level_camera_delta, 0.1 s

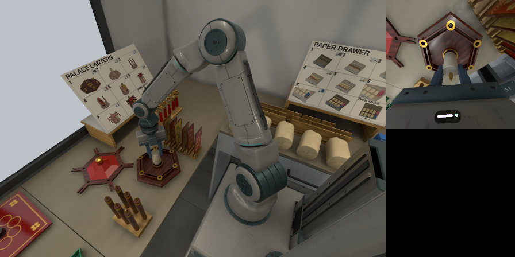R -155 620 481, 7 98 -19, 94 0 35, 34. Base. Camera 1525, 1 70 72, 100 -1 0

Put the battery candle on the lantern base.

R500505501500500500466 B500500500
